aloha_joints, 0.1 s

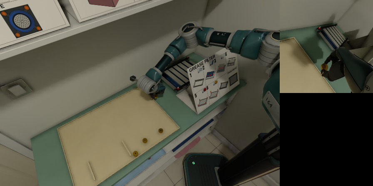R joints 74 49 -102 92 -109 103 -10, 461 -308 943, 0 1 -100, -54 -84 0, 11, tips 15 29 124, 15 64 125, 7 45 62, -10 42 56, -22 42 51. Torso joints 843. Base. Camera 479 275 1649, 8 -65 -76, -100 -5 -7
[1.291, 0.851, -1.786, 1.597, -1.894, 1.792, -0.173, 0.11, 0.015, 0.029, 0.124, 0.015, 0.064, 0.125, 0.007, 0.045, 0.062, -0.010, 0.042, 0.056, -0.022, 0.042, 0.051, 0.843, 0.000, 0.000, 0.000]

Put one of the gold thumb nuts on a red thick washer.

[1.284, 0.877, -1.759, 1.518, -1.839, 1.798, -0.140, 0.00, 0.016, 0.041, 0.121, 0.017, 0.053, 0.122, 0.007, 0.045, 0.062, -0.011, 0.043, 0.055, -0.021, 0.041, 0.052, 0.843, 0.000, 0.000, 0.000]
